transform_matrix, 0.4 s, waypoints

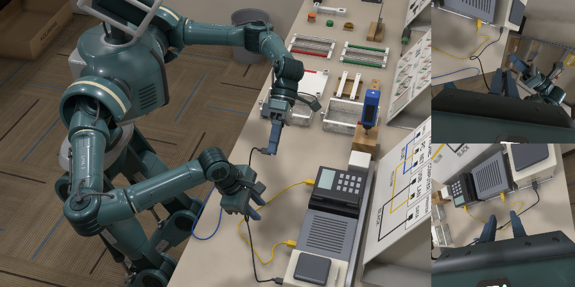R 506 -285 196, 42 32 -85, -1 -93 -36, 30. L 504 -147 276, 0 -71 -71, 0 -71 71, 8. Base. Camera 753 -1365 1293, -24 74 -63, 95 31 0
right matrix: 0.906 -0.005 0.423 0.506 -0.155 -0.934 0.320 -0.285 0.394 -0.356 -0.847 0.196; gripper: 0.030
left matrix: 1.000 -0.003 0.000 0.504 -0.002 -0.708 -0.706 -0.147 0.002 0.706 -0.708 0.276; gripper: 0.008
base: 0.000 0.000 0.000

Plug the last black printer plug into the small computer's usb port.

right matrix: 0.905 0.000 0.425 0.457 -0.290 -0.730 0.618 -0.210 0.310 -0.683 -0.661 0.309
left gripper: 0.000
